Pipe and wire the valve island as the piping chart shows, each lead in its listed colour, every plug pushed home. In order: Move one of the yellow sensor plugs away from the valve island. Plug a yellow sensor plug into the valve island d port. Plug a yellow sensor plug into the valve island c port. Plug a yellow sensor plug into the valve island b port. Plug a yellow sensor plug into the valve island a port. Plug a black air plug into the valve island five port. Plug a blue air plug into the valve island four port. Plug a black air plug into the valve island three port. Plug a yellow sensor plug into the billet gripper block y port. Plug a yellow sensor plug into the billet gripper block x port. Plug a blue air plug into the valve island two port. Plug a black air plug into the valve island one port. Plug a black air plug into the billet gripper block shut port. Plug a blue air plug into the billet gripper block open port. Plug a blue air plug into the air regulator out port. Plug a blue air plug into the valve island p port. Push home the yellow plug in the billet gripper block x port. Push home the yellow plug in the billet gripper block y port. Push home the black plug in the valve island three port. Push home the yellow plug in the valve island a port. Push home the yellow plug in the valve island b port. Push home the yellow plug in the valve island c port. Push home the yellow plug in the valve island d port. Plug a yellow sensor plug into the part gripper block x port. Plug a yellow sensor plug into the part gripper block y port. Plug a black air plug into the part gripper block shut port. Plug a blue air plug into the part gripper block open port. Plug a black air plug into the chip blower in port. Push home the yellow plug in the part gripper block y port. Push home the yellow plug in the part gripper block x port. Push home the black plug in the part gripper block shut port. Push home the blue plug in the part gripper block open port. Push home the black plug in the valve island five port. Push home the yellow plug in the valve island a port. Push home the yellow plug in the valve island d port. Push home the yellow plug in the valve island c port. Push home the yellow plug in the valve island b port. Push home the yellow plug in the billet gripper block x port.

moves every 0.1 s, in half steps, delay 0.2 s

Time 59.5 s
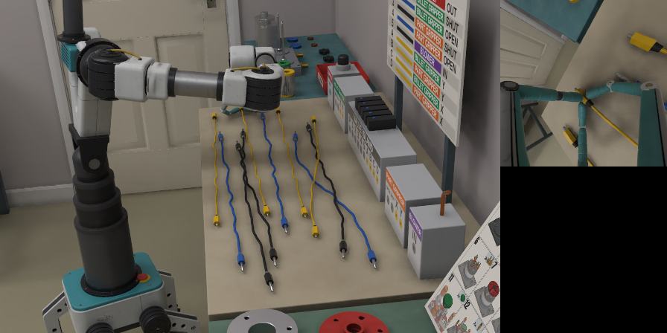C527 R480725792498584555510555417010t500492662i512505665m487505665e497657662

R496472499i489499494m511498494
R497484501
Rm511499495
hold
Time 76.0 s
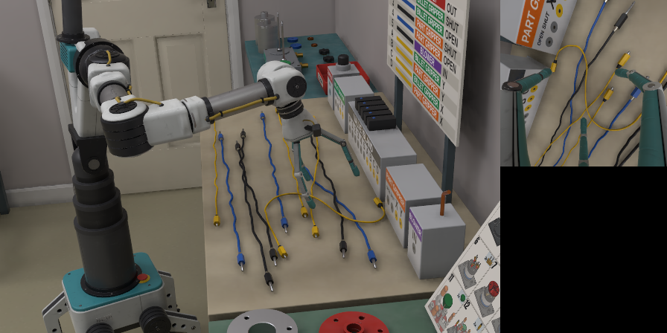C527 R534706619532595496405532500160t500415701i575543701m425543701e428642578

Rt500495499
Rt500501500i499500500m501500500
R499496502499500502500t500506502i493496503m507496503
R501496503499500504500t500502500i498499500m502499500
R505496503500500507500t500504499i497498499m503498499
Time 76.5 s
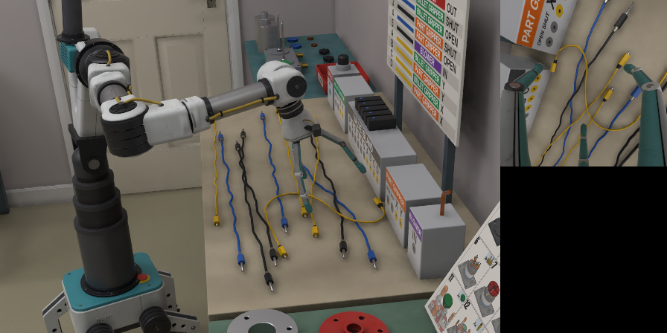C527 R534706619532595496405532500175t500405700i582548700m418548700e428642578

R509496504501500510500t500505499i497498498m503498498
R514494504499500512500t500510499i492495499m508495499
R517494504500500514500t500507502i493496502m508496502
R517494504500502514500t500519503i477486504m524486504
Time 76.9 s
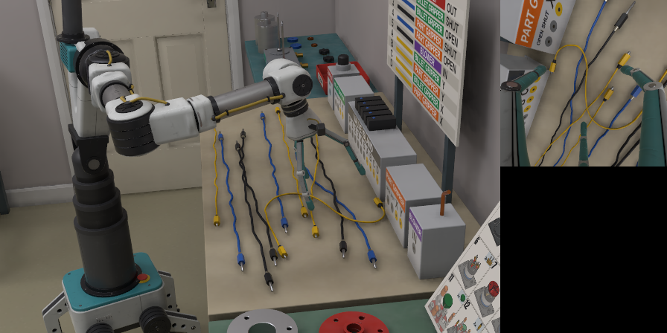C527 R535706619528596496404528500164t500411699i576544700m423544699e431643579

R518496502500502514500t500503500i498499500m503498500
R517496504500500514500t500505498i497498498m502498498
R517496504499500516500t500504498i500500497m499500497
R517496504499500516500t500510500i493496499m507496499
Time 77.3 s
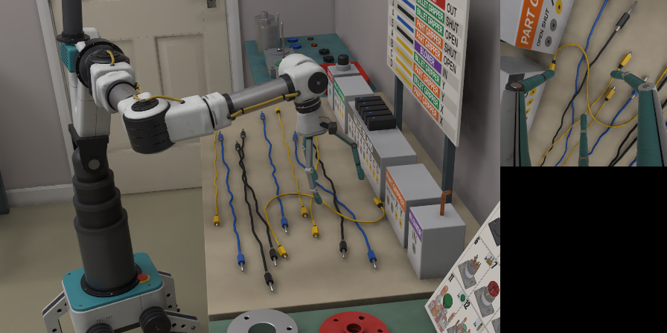C527 R538706619519598496402519500133t500424701i563536702m438536702e439643582

R518496505499500516500t500512500i491495500m510495500
R518496505500500514500t500511500i490494500m510494500
R518496505500500514500t500511500i490495500m510494500
R518498505500500514500t500511500i490495500m510494500
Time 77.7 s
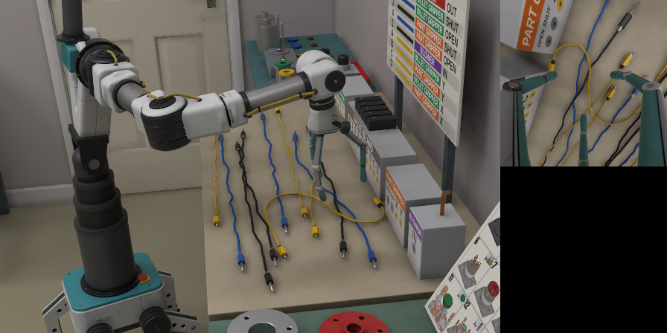C527 R541706620509600496400509500117t500435700i557533700m444532700e447644586

R519500503500500514500t500511500i490494500m510494500
R523504506t500511500i490494500m510494500
R527510506500500507500t500512500i490494500m510494500
R530516506t500512500i490494500m511494500
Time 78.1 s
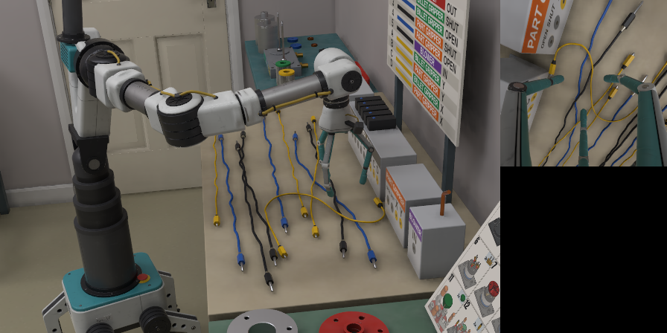C527 R544707620500600496400500500088t500450700i544526700m456525700e455644591

R533520505t500512500i490494500m511494500
R530520506t500513500i489494500m511494500
R526518505498500499500t500513500i489494500m511494500
R517512504t500513500i489494500m511494500
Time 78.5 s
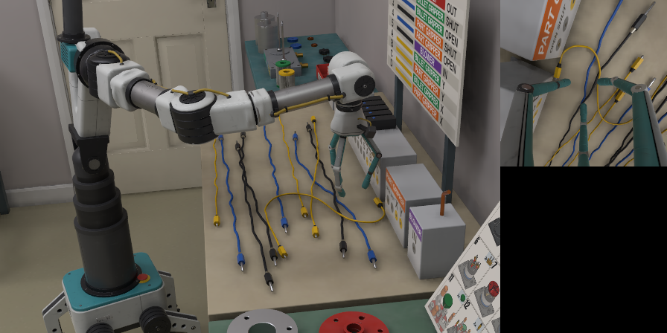C527 R549710621497600496400497500058t500465700i532518700m470517700e462645595

R512508503t500506500i491495500m505497500
Rt500504500i495497500m505497500
Rt500506498i494497498m506497498
Rt500510497i490494496m512493496
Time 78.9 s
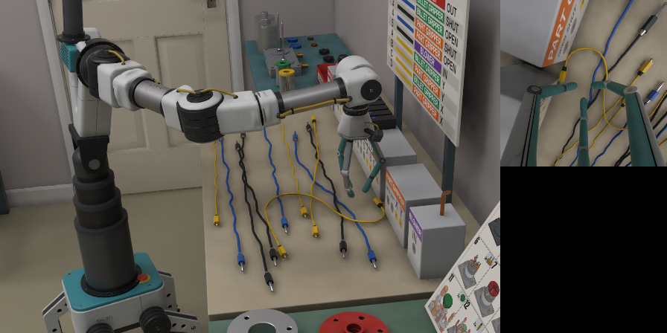C527 R553713622497600496400497500031t500478700i519511700m480511700e465646598

Rt500499500i500499500m500500501
Ri503501502m496502502
Rt500494502
Rm498501500
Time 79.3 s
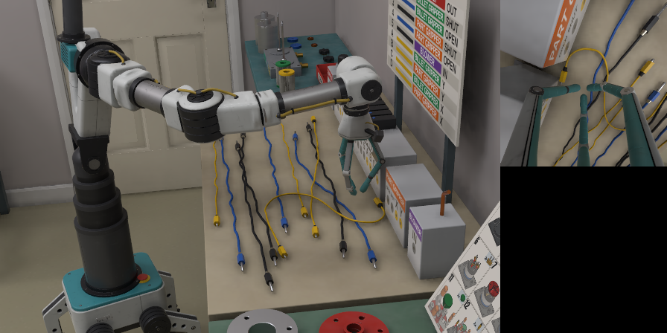C527 R553713622497600496400497500019t500483698i514508698m487508699e465646598

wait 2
R506500502500498500500
R515504503500496500500
R528510504500492500500
R539514507500490500500
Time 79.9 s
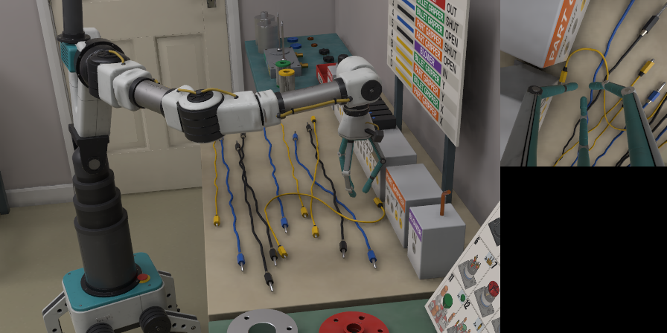C527 R553713622497600496400497500027t500480700i517509700m483510699e465646598

R546514507500488500500
R545514508498488499500
R535514505
R524516504499494497500
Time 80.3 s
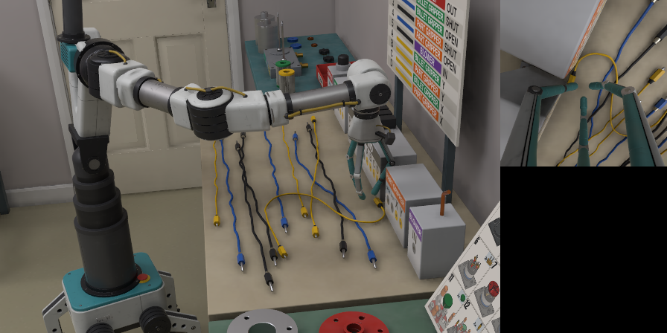C527 R560716622497600496400497495027t500480700i517509700m483510699e471647604

R512518501
R503518502
R499518502
R497518501
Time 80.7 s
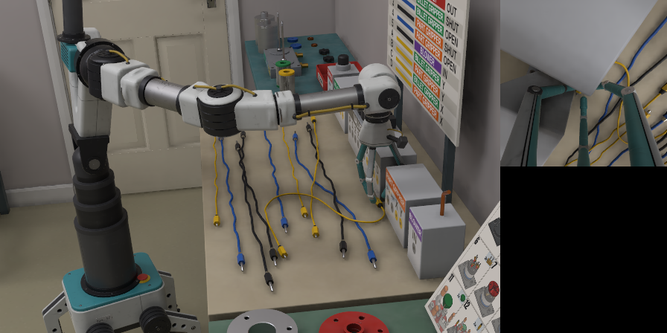C527 R566719623498600496401497490027t500480700i517509700m483510699e475648608

R497516501
R497510501
R496504502
Ri500501500
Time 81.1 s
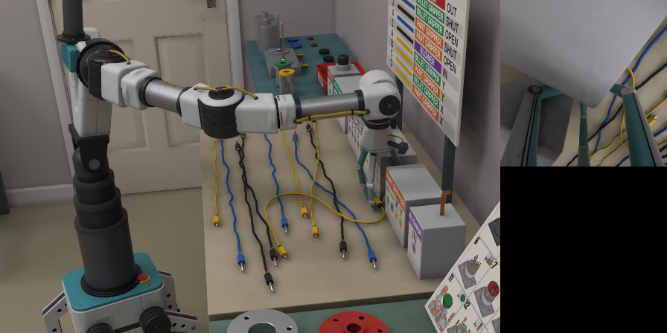C527 R566723623498600496401498490027t500480700i517509700m483510699e475649609

Rt500501500i499500500
Rt500509498i489495497m510494497
Rt500519494i476487491m523487491
Rt500529488i465480482m535480482
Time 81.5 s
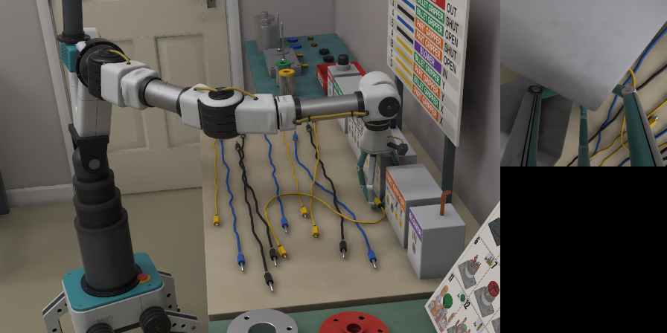C527 R566723623498600496401498490027t500480700i517509699m483510699e475649609

Rt500522491i482486491m524484488
Rt500514495i496491497m503490498
Rt500511497i494493497m505492498
Rt500507498i498495499m501495500
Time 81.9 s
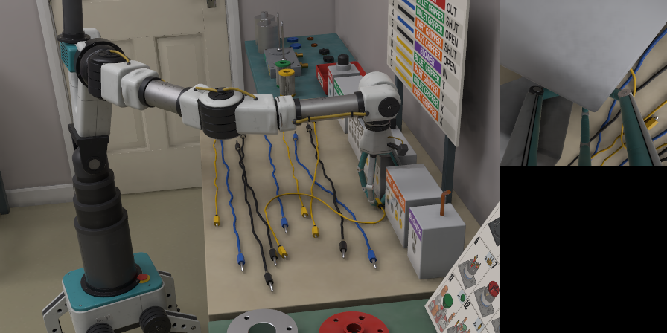C527 R566723623498600496401498490007t500485698i504506695m496507695e475649609

hold
Rt500509497i496494498m503494498
R497498501t500510497
R497494501t500509497i496494498
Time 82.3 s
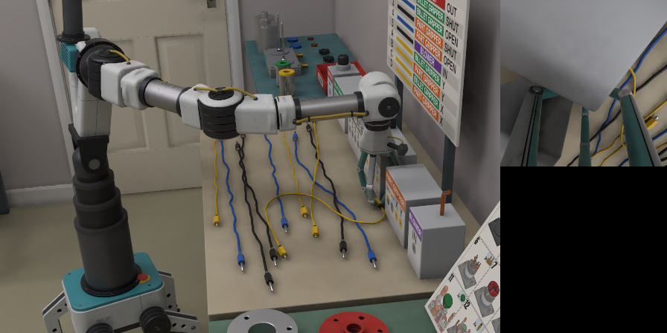C527 R566723623498600496401498490009t500484698i505507696m495507696e475649608

R494490501
R490484501
R486476500t500507499i498496500m501496500
R483468501t500505500i500497501m499497501
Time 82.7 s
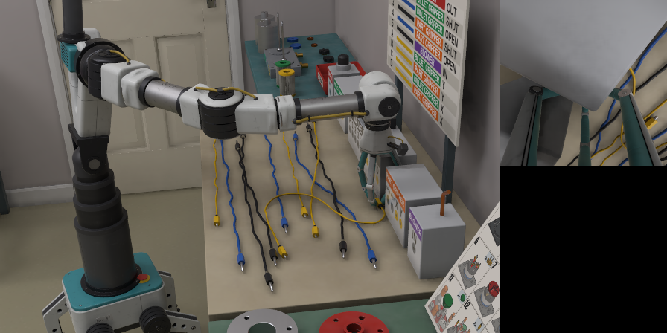C527 R566723623498600496401498490008t500484698i505506696m495507696e475649608

R480464501
R478466500i500497499
R478472500t500508498i498496498m502495499
R483480501t500506499i500497500m500497500
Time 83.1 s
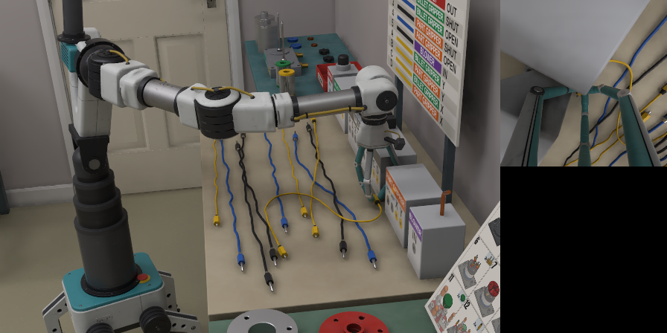C527 R564719623498600496401498490009t500485699i505506698m494507697e473648606

Rt500504499i501498500m498498500
R493492500t500503500i503498501m497498501
Rt500502500i503499501m497499501
Ri504499501m497499501
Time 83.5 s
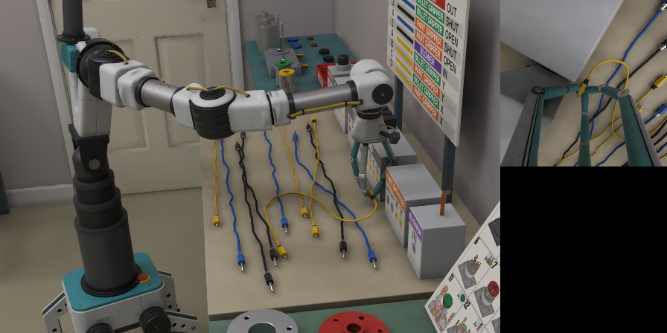C527 R561715623498600496401498490009t500485699i506507698m494507698e471647604

Rt500502499m497499500
Rm497499500
Rt500501499i502499500
Rt500501500
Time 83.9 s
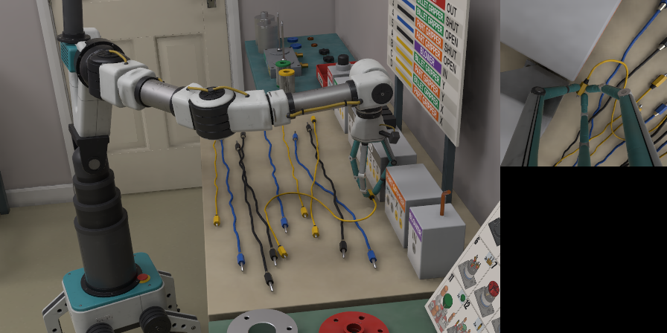C527 R561715622498600496401498490013t500485700i509507699m491507699e471647604

R492496502
R480492501500502500500
R461488500500506500500
R441484499500510500500m499500500
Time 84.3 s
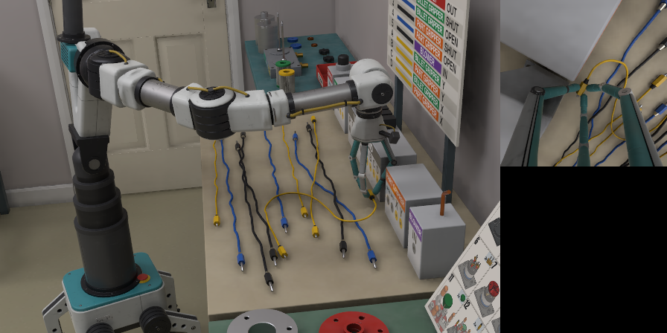C527 R561715623498600496401498490015t500485700i511507699m489507699e471647604

R428482500500514500500
R428482507500520500500
R440484515502528501500t500500499i502501500
R460490524502534501500t500498500i503502501m498501501
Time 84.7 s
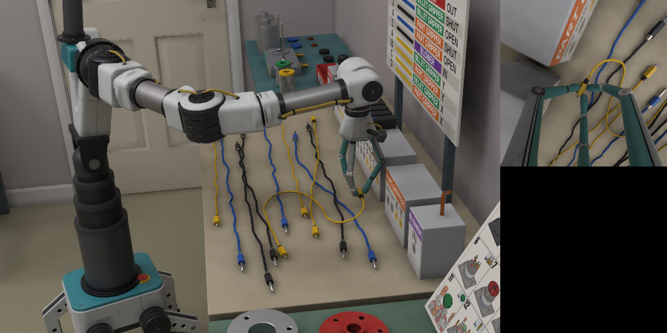C527 R553713622498600495400498495015t500485700i511507699m488507699e464646598

R474494528502538501500
R483496532502540501500
R485496533500542500500
R485496533500544500500
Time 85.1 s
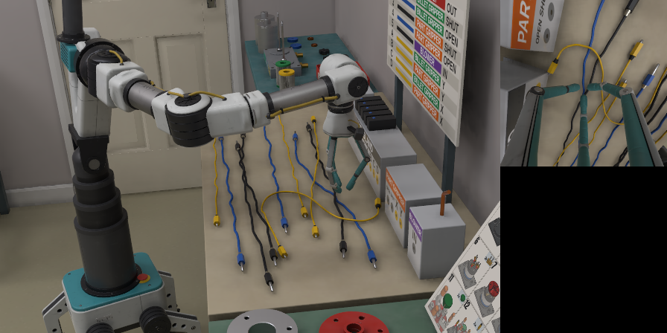C527 R545712625498600496401498514018t500484699i513508700m487508699e459646593

R485496533500542500500
R485496533502542501500e507498504
R487496534502542501500e508496506
R487494534500542500500
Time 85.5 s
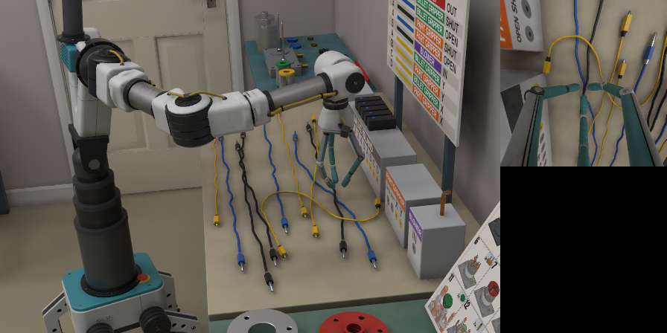C527 R542712630497600497408498539019t500484699i514508700m486508700e459646593

R487494534500542500500
R487496534500542500500
R491498535501542498500
R494502537502542497500
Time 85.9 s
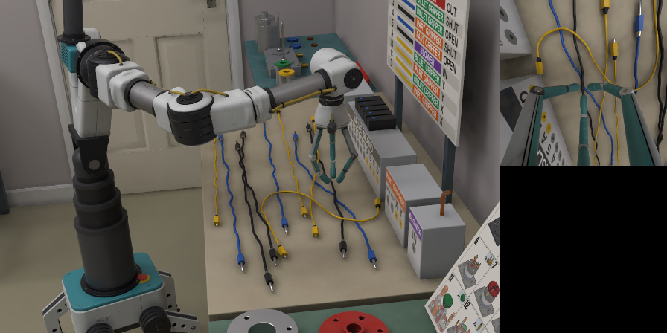C527 R540711636496600498421498561019t500484699i514508700m486508700e460645594

R499502540503542495500
R500504543504542493500
R502504544504542493500
R502506544504542493500
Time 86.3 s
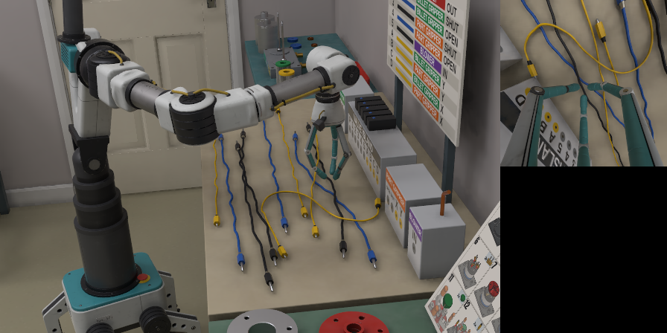C527 R539712642497600500439498579019t500484699i514508700m486508700e461646595

R502504544503542495500
R502504544503542495500
R502502544504542493500
R502504544504542493500
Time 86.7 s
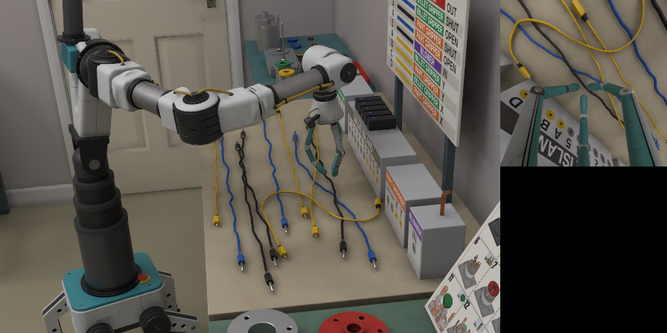C527 R540713649501600503461498592019t500484699i514508700m486508700e463646597

R503506545503540492500
R506508545502536494500
R511514541502528497500
R516518537501518498500
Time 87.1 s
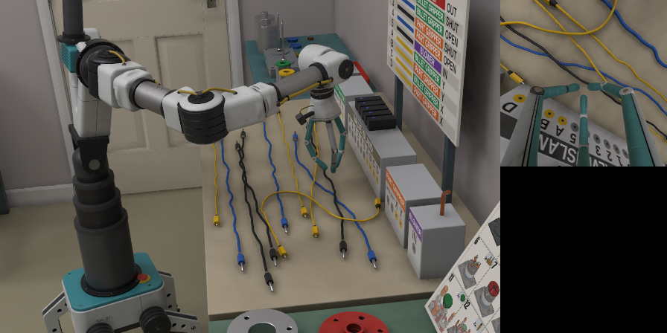C527 R541714657506600504485497599019t500484699i514508700m486508700e466647599

R521524533501508498500e523504523
R522524529
R520522521
R516520513
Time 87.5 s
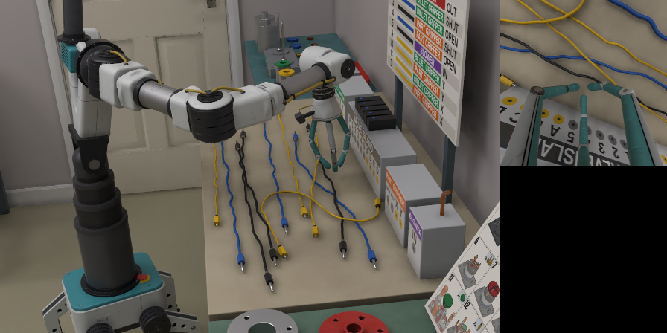C527 R544718664508600503498497600019t500484699i514508700m486508700e470648603

R512518508
R507514504
R503508502t500497500i503501500m497501500
Ri503502500
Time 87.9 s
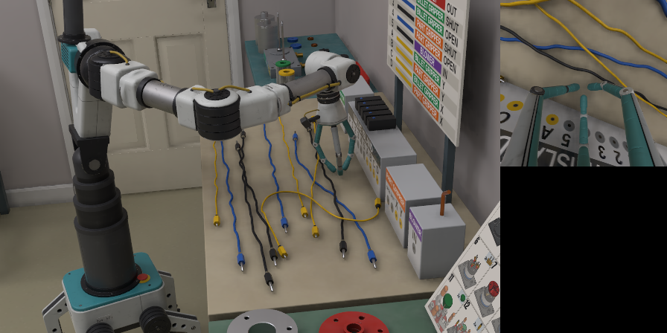C527 R548722666508600504498496600019t500484699i514508700m486508700e473649606

R500502500m498501500
Ri503503501
Rt500498500i505504501m498501500
Ri505504501
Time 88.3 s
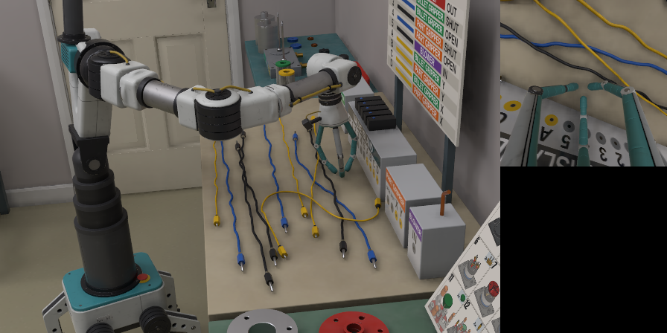C527 R549723667508600504498496600024t500481699i515508699m484509700e473649606

Ri505505501
Ri506505502
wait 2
R494494501i506505503
R492486502
R489474502498498499500i506504503
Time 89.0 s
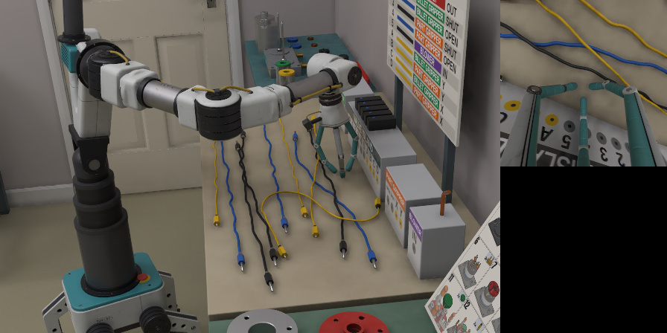C527 R549723666509600504498496600028t500479699i517509698m482510700e473649606

R486464500497494501500i504502501
R481456499494488498500i498498499
R474454499491480499500i496497498
R468458500487472498500
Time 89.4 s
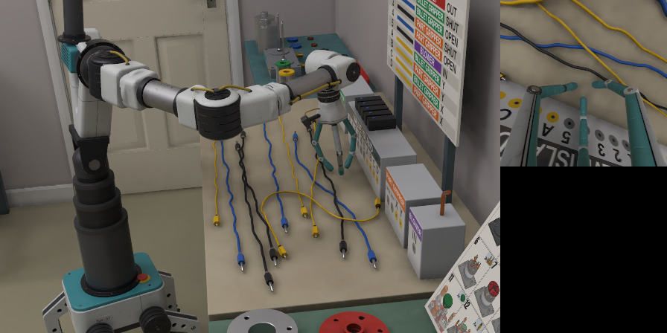C527 R548720666509600503497497600033t500479699i522514701m482510700e473648606

R465464498486466500500i498498499
R463466497484462499500i499499500
R463468494483460501500
R462468496481460499500
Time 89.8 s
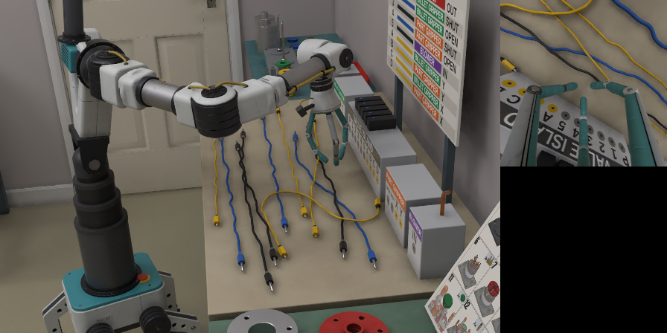C527 R543713666509600498482504598029t500479699i519511699m482510700e472646605

R463468497481460499500
R462468499481460499500
R461468498481460499500
R461468498482460498500
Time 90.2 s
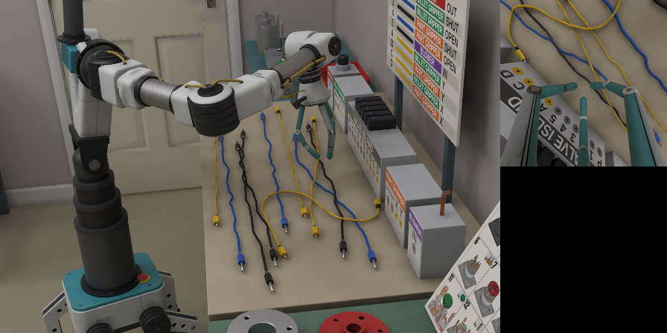C527 R538708664511599490459514590029t500479699i518511700m482510700e471645603

R461468498484462499500
R463472497486464500500
R468474498486470500500
R477480499488476499500
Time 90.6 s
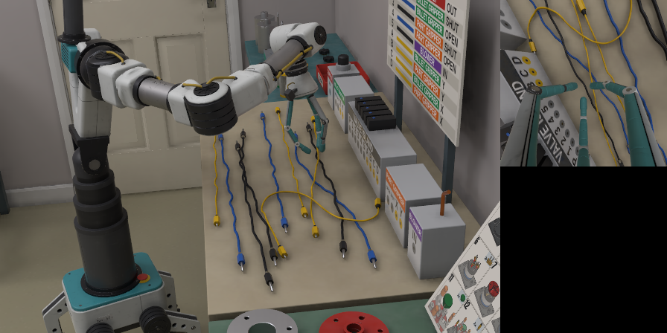C527 R532702663516597483439523576029t500479699i518511700m482510700e469643602

R483486501493484500500
R490492501
R493496500497496501500
hold
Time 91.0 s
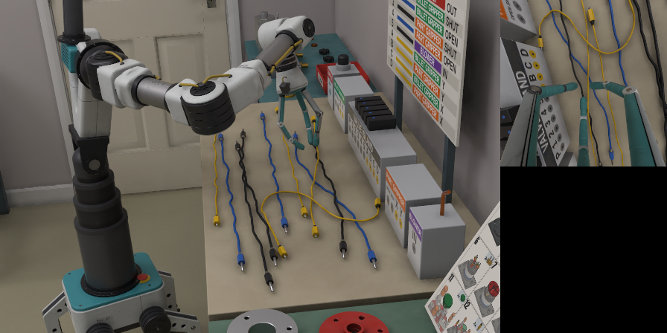C527 R528699663519596479428528563029t500479699i518511700m482510700e468643601

hold
hold
Rt500499500m500501500
Rt500489503i509505503m491506503
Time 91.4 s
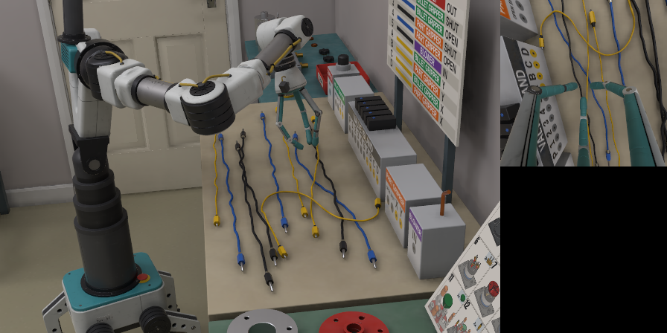C527 R528699663519596478427529562029t500479699i518511700m482510700e468643601

Rt500465506i530517506m470518506
Rt500448503i550529503m450529503
Rt500446498i553530497m447530497
Rt500459495i537521494m463521494
Rt500478496
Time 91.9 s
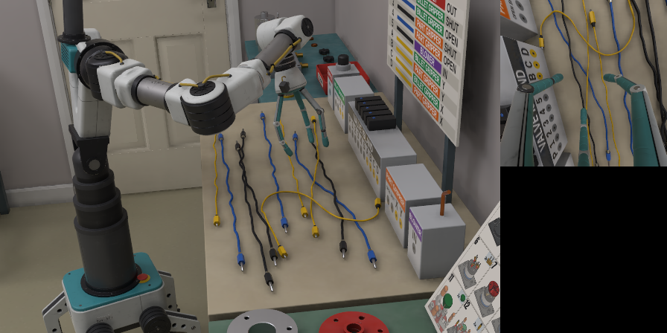C527 R528699663519596478427529562119t500435705i557533705m443533706e468643601

Rm495503498
Rt500498499
Rt500501500i498499500m502499500
R499498502501498498500t500505501i493496502m506496502
R501502503499496497500t500502500i498499500m501499500
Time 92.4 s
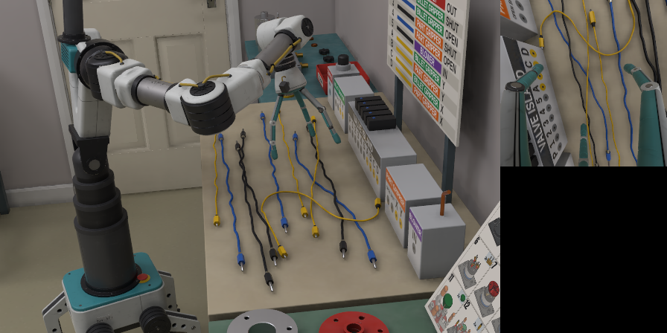C527 R528699663519596478427529562175t500404700i583548700m417548700e468643601

R503506502498490496500t500504499i497499499m503498499
R505512503496486495500t500505499i497498498m504498498
R508516506497482493500t500511499i491495499m509495499e486498486
R508520506498480492500t500506502i494496502m506497502
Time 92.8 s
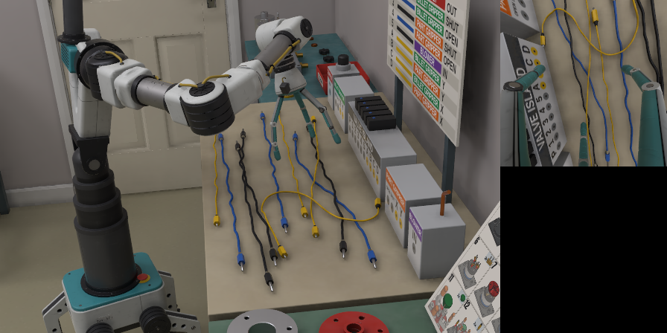C527 R528700663521595478425530559169t500409700i578545700m421545700e468643600

R508520506497478491500t500519503i477487504m522487504
R510522507497476491500t500503500i497498500m503498500
R512522508497476491500t500506498i496498498m504498498
R512520508498476489500t500504498i500500497m501500497
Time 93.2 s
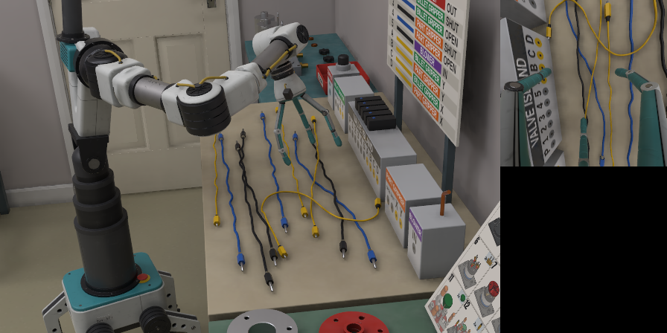C527 R531703664528594480420535549133t500425702i562536703m437536702e466643599

R510520507498476489500t500510500i493496499m507496499
R512522508498476489500t500512500i491495500m509495500
R512522508497476491500t500511500i490494500m510494500
R511522505497476491500t500511500i490494500m510494500
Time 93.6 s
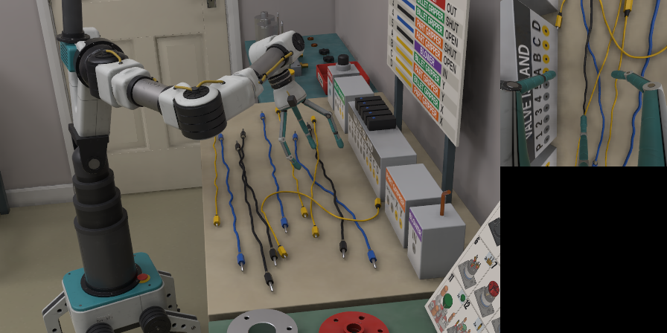C527 R534707665537591483416540536124t500432700i559534700m441534700e464644597

R511520505495476489500t500511500i490494500m510494500
R511520505497476491500t500511500i490494500m510494500
R510522507497476491500t500511500i490494500m510494500
R510522507497476491500t500512493i490494494m510494495
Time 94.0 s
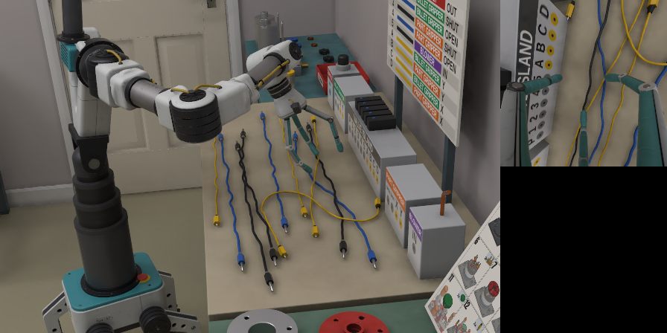C527 R537711667544589487414546522095t500446700i547527700m453527700e461645595

R511522505498476489500t500512483i489494483m510494484
R510520507498478489500t500512474i490494474m510494475
R508520506497480491500t500512476i490495475m510494474
R507516504497482493500t500511485i492495485m509495484
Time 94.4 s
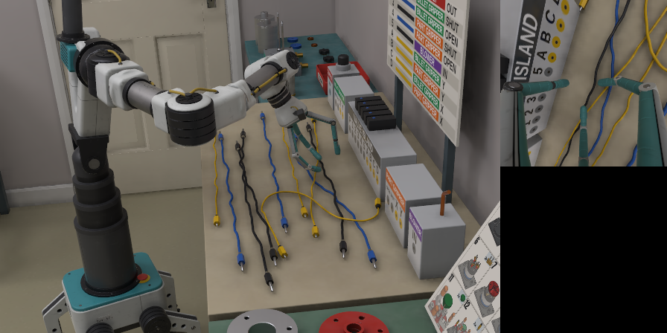C527 R540715668551586492415551509061t500463688i531518688m468518689e459646593

R505510503497486493500t500510494i492496494m508495493
R503506502t500507496i492496495m507496495
R501502503499496497500t500502499i498499499m502499499
Rt500504498i496497498m504498498
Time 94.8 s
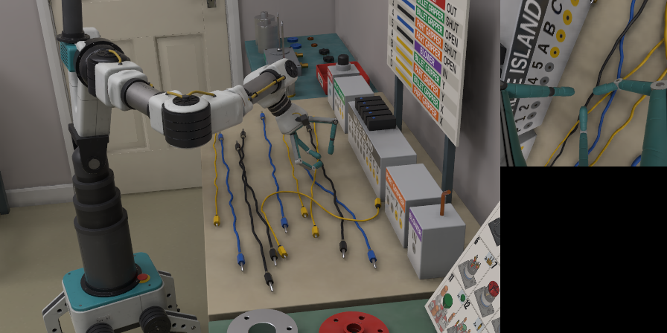C527 R542718669555584496416555500034t500477668i521512668m479512668e457646592

Rt500500502i501500502m500500502
Rm500500501
hold
Rt500499500
hold
